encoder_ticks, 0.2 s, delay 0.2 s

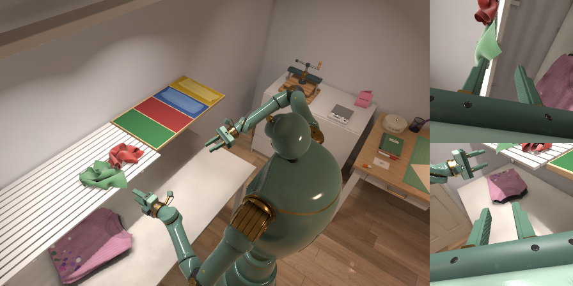R joints 100 59 -132 116 53 15 15, 438 -129 1224, 41 85 -34, 90 -43 1, 33. L joints 8 33 -27 103 -30 -37 -8, 551 266 1153, 99 0 -10, -10 0 -99, 44. Torso joints 563. Base. Camera -125 765 2302, 36 -61 -70, -81 -58 8
3187,2716,547,3373,2651,2221,2218,33,2142,2418,1735,3224,1703,1630,1957,44,563,0,0,2048

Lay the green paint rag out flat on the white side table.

3186,2718,549,3376,2653,2219,2217,33,2238,2378,1711,3108,1704,1669,1941,39,563,0,0,2048
